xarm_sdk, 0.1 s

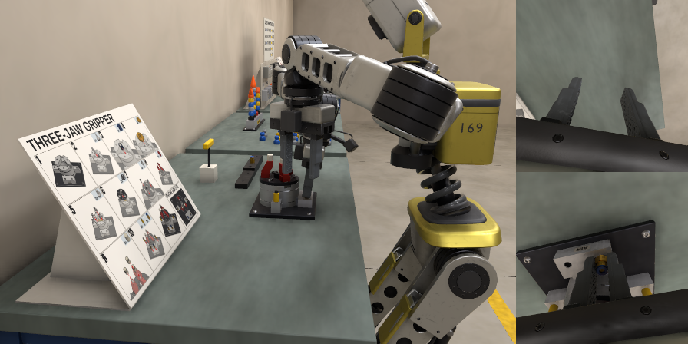R 274 9 908, 14 0 -99, 1 100 0, 14. L 280 264 1029, 0 0 -100, -86 51 0, 50. Base. Camera 242 1135 1257, 13 -96 -26, -99 -13 0
right.set_servo_cartesian([274.3, 9.2, 907.5, -180.0, 8.1, 179.5])
right.set_gripper_position(111)
left.set_servo_cartesian([280.0, 264.3, 1029.3, -179.8, -0.1, -120.5])
left.set_gripper_position(385)
base.move(0.0, 0.0, 0.0)

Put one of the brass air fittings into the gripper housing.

right.set_servo_cartesian([274.3, 9.2, 904.9, -180.1, 8.0, 179.4])
right.set_gripper_position(0)
left.set_servo_cartesian([280.1, 264.3, 1029.2, -179.8, -0.1, -120.5])
left.set_gripper_position(389)
